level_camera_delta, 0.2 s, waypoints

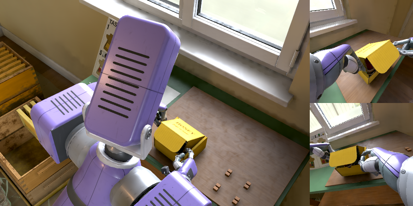R 70 981 648, -43 62 66, 84 0 55, 0, tips 33 78 94, 30 112 118, 5 40 64, -10 37 59. L 24 969 796, 18 88 -44, -93 0 -37, 0, tips 9 -51 121, 19 -39 121, 6 -45 63, -10 -43 56. Base. Camera 1071, 0 72 69, 100 0 0

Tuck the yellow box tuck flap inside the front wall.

R500492502500499500500t500501500i499494504m500500500r500500500 L502492502500500499500t508488496i502508495m500500500r500500500 B500500500
